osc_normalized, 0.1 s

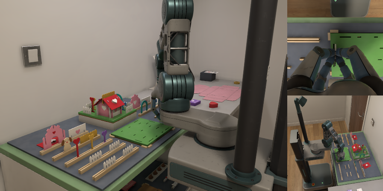R 369 -169 65, 0 0 -100, 71 71 0, 3, tips 0 -10 158, 12 0 157, 0 12 157, -11 0 157. Base. Camera -152 761 470, 54 -80 -27, -83 -56 0

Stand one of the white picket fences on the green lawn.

[-0.002, -0.012, -0.007, 0.000, 0.000, 0.000, 1.00, 0.000, 0.000, 0.000, 0.000, 0.000, 0.000, 0.000, 0.000, 0.000, 0.000, 0.000, 0.000, 0.000, 0.000, 0.000]
